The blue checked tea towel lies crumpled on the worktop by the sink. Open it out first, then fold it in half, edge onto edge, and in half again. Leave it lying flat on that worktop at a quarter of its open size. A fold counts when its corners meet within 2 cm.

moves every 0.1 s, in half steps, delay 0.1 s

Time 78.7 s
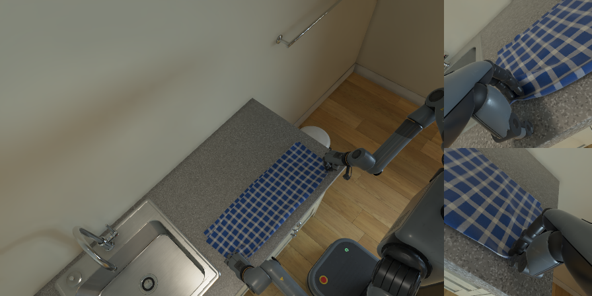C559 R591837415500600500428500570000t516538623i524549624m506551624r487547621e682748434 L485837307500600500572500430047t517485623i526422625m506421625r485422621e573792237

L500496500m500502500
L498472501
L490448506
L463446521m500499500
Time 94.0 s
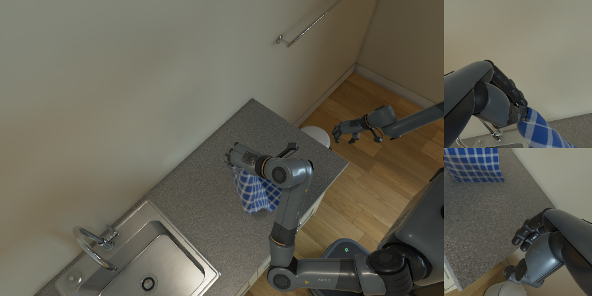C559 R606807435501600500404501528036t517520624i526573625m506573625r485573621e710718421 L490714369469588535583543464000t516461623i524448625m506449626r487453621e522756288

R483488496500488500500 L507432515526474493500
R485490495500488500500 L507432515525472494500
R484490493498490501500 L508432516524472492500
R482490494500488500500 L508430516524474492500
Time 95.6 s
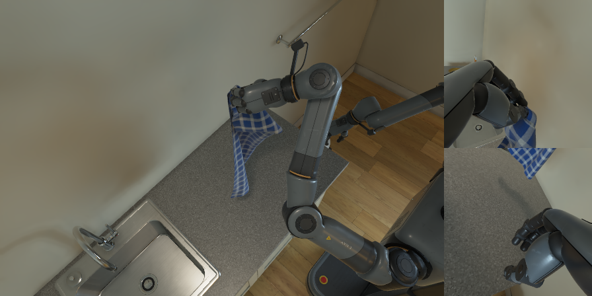C559 R591799430500600500400500493036t517520624i526573625m506573625r485573621e698717427 L494654384445561557578513561000t516461623i524448625m506449625r487453621e532700315

R492496498500494500500 L505468508512488497500
L501484502
R496498498 L499494498503498501500
hold
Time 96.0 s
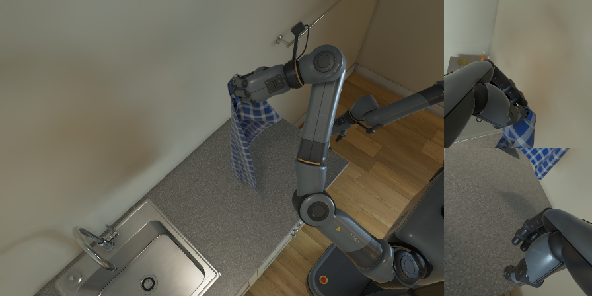C559 R589798430500600500401500490036t517520624i526573625m506573625r485573621e696717428 L494648386441558557573507568000t516461623i524448625m506449625r487453621e539694319

hold
hold
hold
hold
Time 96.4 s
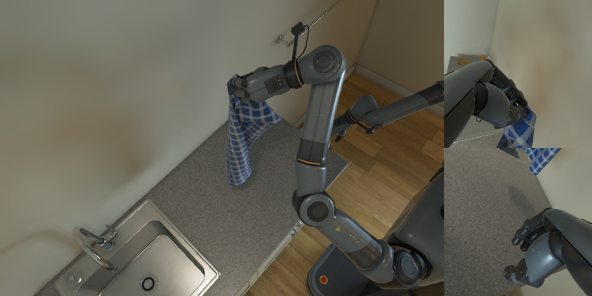C559 R589798430500600500401500490036t517520624i526573625m506573625r485573621e696717428 L494648386441557557573507568000t516461623i524448625m506449625r487453621e539694320

hold
hold
hold
hold
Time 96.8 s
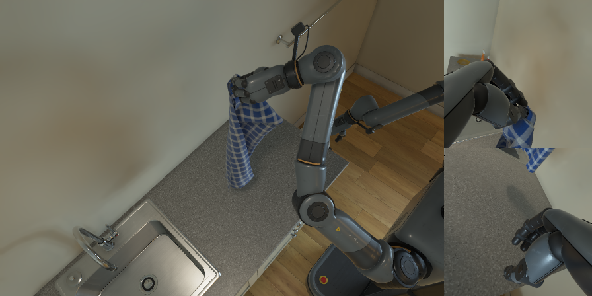C559 R589798430500600500400500490036t517520624i526573625m506573625r485573621e696717428 L494648386441557557573507568000t516461623i524448625m506449625r487453621e539694320

hold
hold
hold
hold
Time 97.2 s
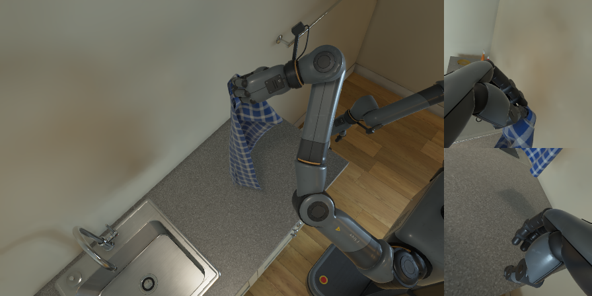C559 R589798430500600500400500490036t517520624i526573625m506573625r485573621e696717428 L494648386441557557573507568000t516461623i524448625m506449625r487453621e539694320

hold
hold
hold
hold
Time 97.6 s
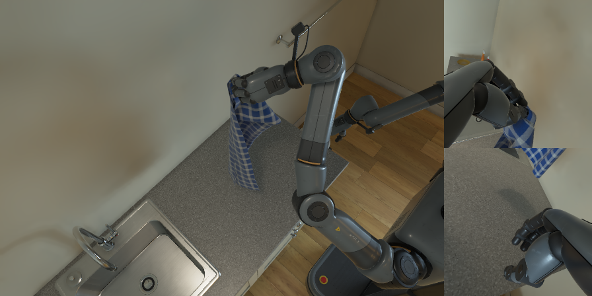C559 R589798430500600500400500490036t517520624i526573625m506573625r485573621e696717428 L494648386441557557573507568000t516461623i524448625m506449625r487453621e539694320

hold
hold
hold
hold
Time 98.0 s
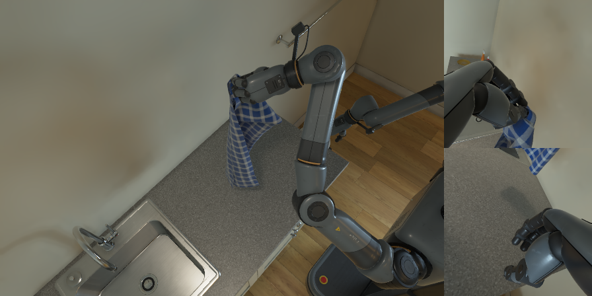C559 R589798430500600500400500490036t517520624i526573625m506573625r485573621e696717428 L494648386441557557573507568000t516461623i524448625m506449625r487453621e539694320

hold
hold
hold
hold
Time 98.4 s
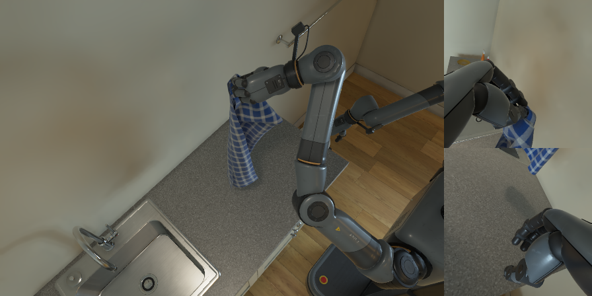C559 R589798430500600500400500490036t517520624i526573625m506573625r485573621e696717428 L494648386441557557573507568000t516461623i524448625m506449625r487453621e539694320

hold
hold
hold
hold
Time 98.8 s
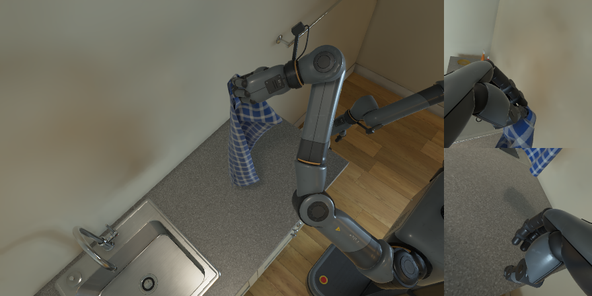C559 R589798430500600500400500490036t517520624i526573625m506573625r485573621e696717428 L494648386441557557573507568000t516461623i524448625m506449625r487453621e539694320

hold
hold
hold
hold
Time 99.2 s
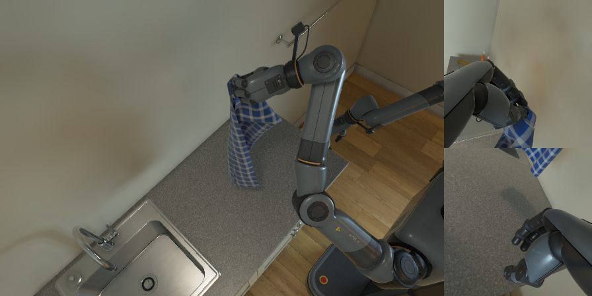C559 R589798430500600500400500490036t517520624i526573625m506573625r485573621e696717428 L494648386441557557573507568000t516461623i524448625m506449625r487453621e539694320

hold
hold
hold
hold
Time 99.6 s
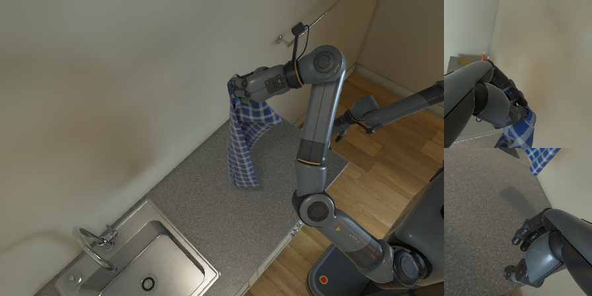C559 R589798430500600500400500490036t517520624i526573625m506573625r485573621e696717428 L494648386441557557573507568000t516461623i524448625m506449625r487453621e539694320

hold
hold
hold
hold
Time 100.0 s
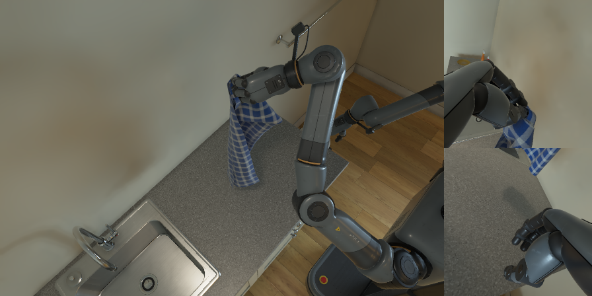C559 R589798430500600500400500490036t517520624i526573625m506573625r485573621e696717428 L494648386441557557573507568000t516461623i524448625m506449625r487453621e539694320

hold
hold
hold
hold
hold
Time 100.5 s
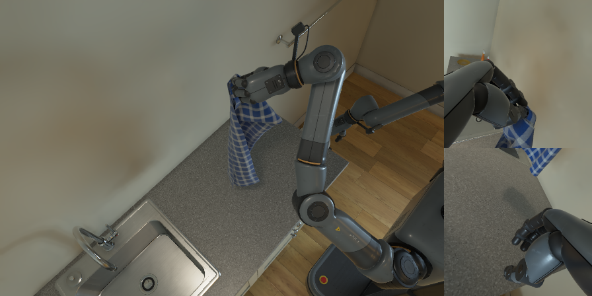C559 R589798430500600500400500490036t517520624i526573625m506573625r485573621e696717428 L494648386441557557573507568000t516461623i524448625m506449625r487453621e539694320

hold
hold
hold
hold
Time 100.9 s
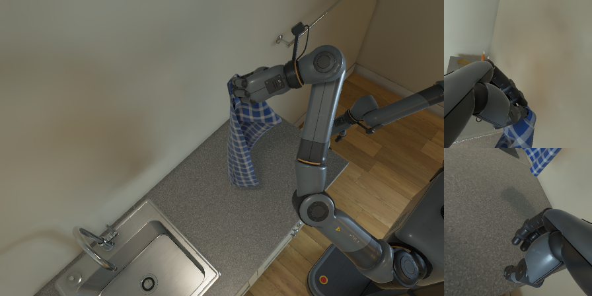C559 R589798430500600500400500490036t517520624i526573625m506573625r485573621e696717428 L494648386441557557573507568000t516461623i524448625m506449625r487453621e539694320

hold
R496498498495504503500 L501500502501500502500
R490498495491510508500 L501502506502498503500
R483500492486516511500 L502504511503498505500
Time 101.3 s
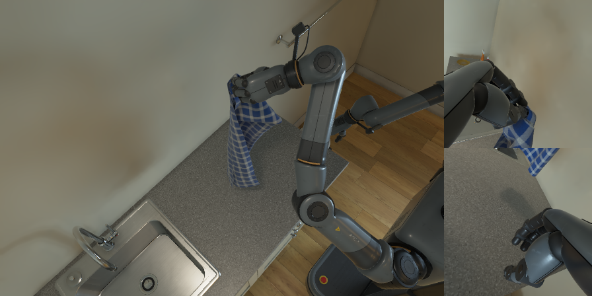C559 R588798430499600497400498492036t517520624i526573625m506573625r485573621e696717428 L494648386441557557573507568000t516461623i524448625m506449625r487453621e539694320

R478500488482520516500 L505504516504498507500
R475500487478522518500 L505506516505496508500
R476498489478524518500 L505506516505496508500
R474498488478524518500 L505506516507496507500
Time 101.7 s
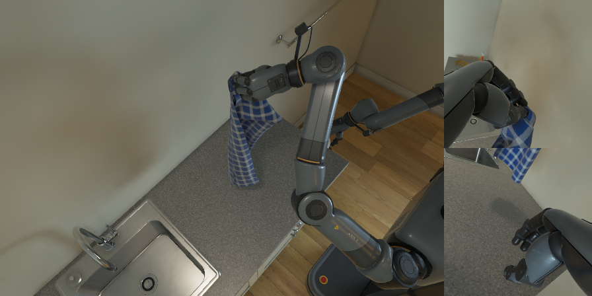C559 R583798427486598485401487508036t517520624i526573625m506573625r485573621e696719428 L495649389436552557571509570000t515461623i524448625m506450625r487453621e539695321

R474500485479524520500 L505506516506496506500
R474500485479524520500 L505504516504496507500
R474500485478522518500 L505504516505496508500
R474500485477522519500 L506506517505496508500
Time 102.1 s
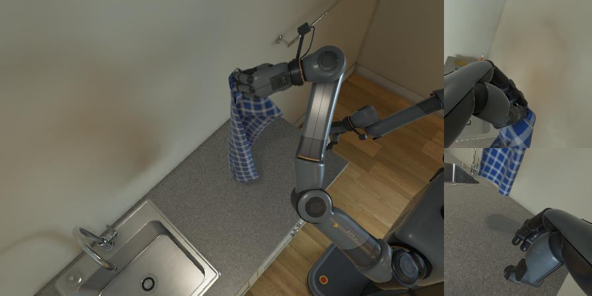C559 R577797423469591473407477528036t517520624i526573625m506573625r485573621e698727429 L496650393432546558568510572000t515461623i524448625m506450625r487453621e539697323

R474500485477524519500 L505506516505496508500
R474500485479524520500 L504506514505498508500
R473500486479524520500 L504504514505498508500
R474500485478524518500 L505504516505496508500
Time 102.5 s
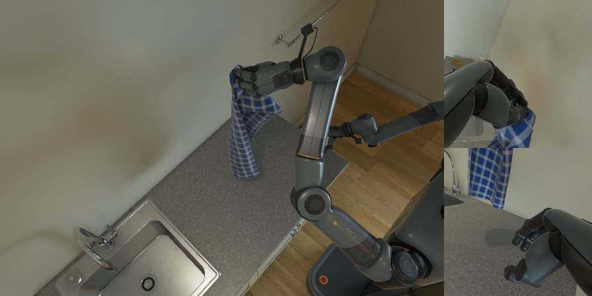C559 R571797420453581466417471548036t517520624i526573625m506573625r485573621e701745428 L496651397428539558566512574000t515461623i524448625m506450625r487453621e539699324

R474500485478524518500 L505506516505496508500
R474500485479524520500 L505506516504496507500
R473500484478524521500 L503506517504496507500
R473500484479522520500 L503506517505496508500
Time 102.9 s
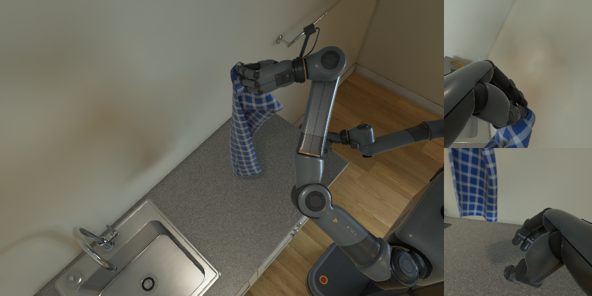C559 R565797416436567463431471566036t517520624i526573625m506573625r485573621e702767420 L497652400424533556563513577000t515461623i524448625m506450625r487453621e540700326

R473500484478522518500 L504506514505498508500
R472500482478524518500 L504506514505498508500
R472500482478524518500 L504506514507496507500
R473500484479524520500e463580407 L503506517507496507500
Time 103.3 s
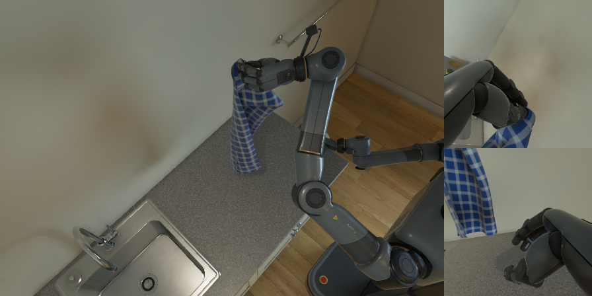C559 R558797413421552466448475582036t517520624i526573625m506573625r485573621e698789405 L498654404421526556560515578000t515461623i524448625m506450625r487453621e540702329

R475500483479522520500e459570401 L505504516505496508500e507498507
R475502483478522518500e452560389 L505504516505496508500
R473500484478524518500e445550381 L505504516504498507500
R473500484478524518500e441538379 L504506514504498507500
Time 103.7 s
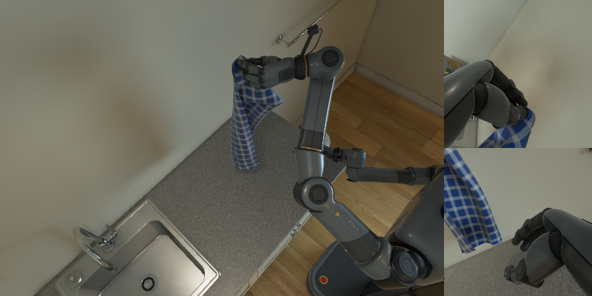C559 R552797409410535473466483593036t517520624i526573625m506573625r485573621e689804383 L499654408418519554557515581000t515461623i524448625m506450625r487453621e542702331

R473500484478524518500e441522383 L504506514505496508500
R473502484480522517500e443510394 L503506517505496508500
R477502486482520516500e450500409 L502504515504498507500
R484500489487514513500e462496432 L505504511503498505500
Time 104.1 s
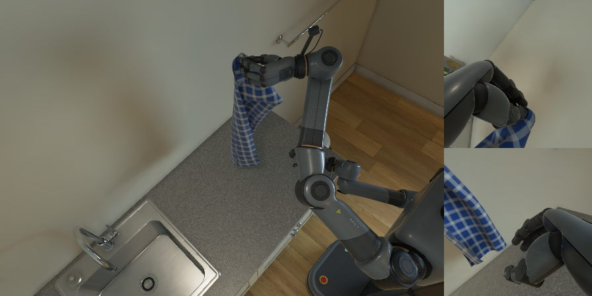C559 R546797406403520485484495599036t517520624i526573625m506573625r485573621e677810358 L499656411416513553554515583000t515461623i524448625m506450625r487453621e544703333

R490500492491510508500e474494455 L503502505
R495500496e487496480 L502500503
hold
hold
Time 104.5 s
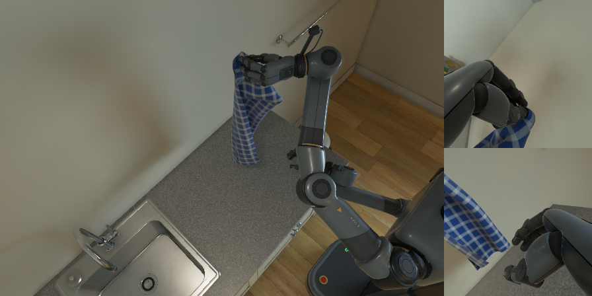C559 R544797405402515490490500600036t517520624i526573625m506573625r485573621e671809348 L499656412415511552553516583000t515461623i524448625m506450625r487453621e545704334

hold
hold
hold
R501498497
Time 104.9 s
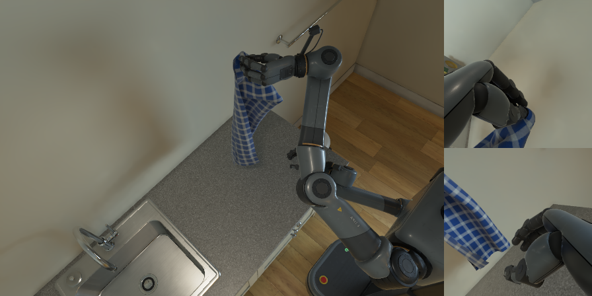C559 R544797405402515490490500600036t517520624i526573625m506573625r485573621e671809348 L499656412415511552553516583000t515461623i524448625m506450625r487453621e545704334

hold
hold
hold
hold
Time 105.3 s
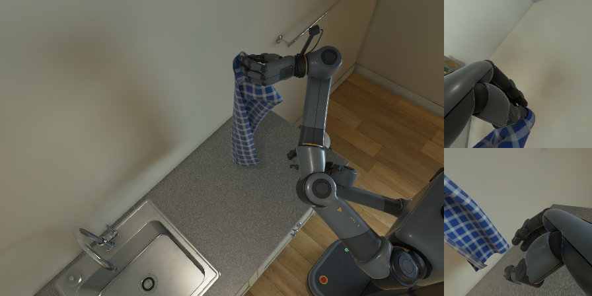C559 R544796405402515490490500600036t517520624i526573625m506573625r485573621e671809348 L499656412415511552553516583000t515461623i524448625m506450625r487453621e545704334

hold
hold
hold
hold
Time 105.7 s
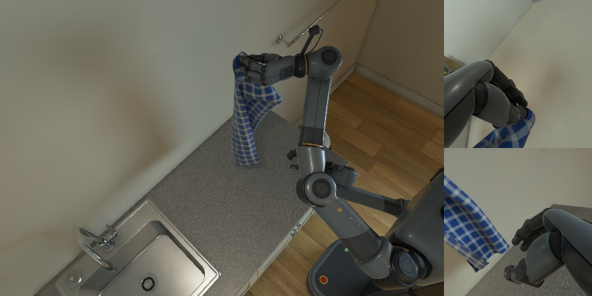C559 R544796405402515490490500600036t517520624i526573625m506573625r485573621e671809348 L499656412415511552553516583000t515461623i524448625m506450625r487453621e545704334

hold
hold
hold
hold
hold
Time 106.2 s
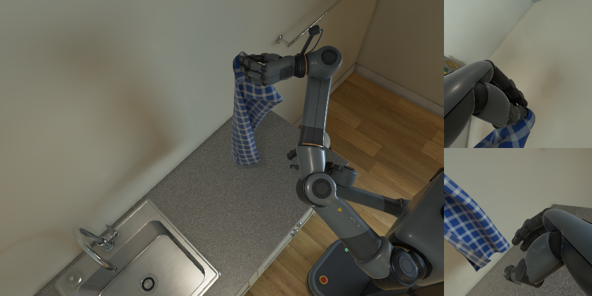C559 R544797405402515490490500600036t517520624i526573625m506573625r485573621e671809348 L499656412415511552553516583000t515461623i524448625m506450625r487453621e545704334

hold
hold
hold
hold
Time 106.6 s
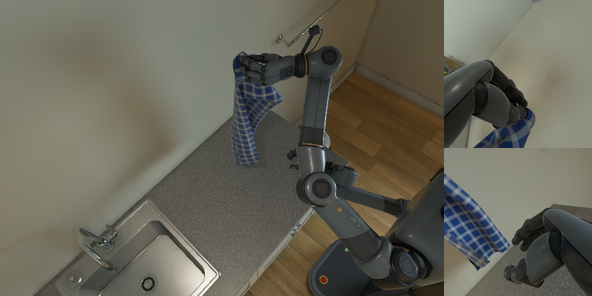C559 R544796405402515490490500600036t517520624i526573625m506573625r485573621e671809348 L499656412415511552553516583000t515461623i524448625m506450625r487453621e545704334

hold
hold
hold
hold
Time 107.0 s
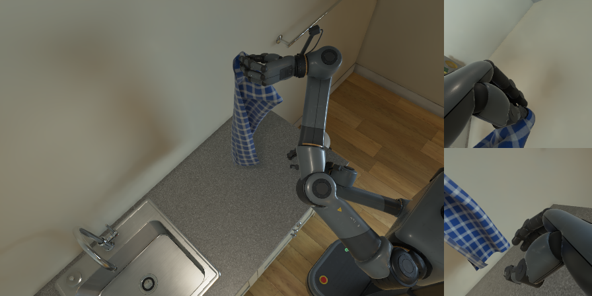C559 R544796405402515490490500600036t517520624i526573625m506573625r485573621e671809348 L499656412415511552553516583000t515461623i524448625m506450625r487453621e545704334

hold
hold
R474496500499500503500e480502513
R443494500500500504500e456504532
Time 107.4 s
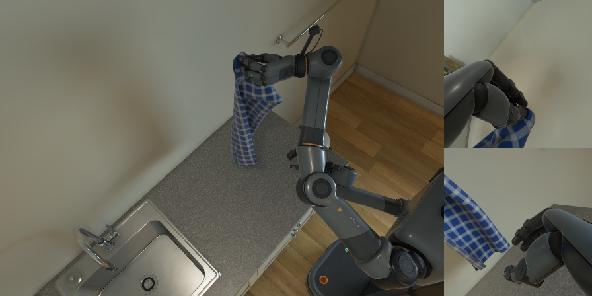C559 R544796405402515490490500600036t517520624i526573625m506573625r485573621e671809348 L499656412415511552553516583000t515461623i524448625m506450625r487453621e545704334

R418492501500500507500e437502546
R403492504500500507500e427496557
R403492504499500506500e428490570
R411494501499500506500e437484580
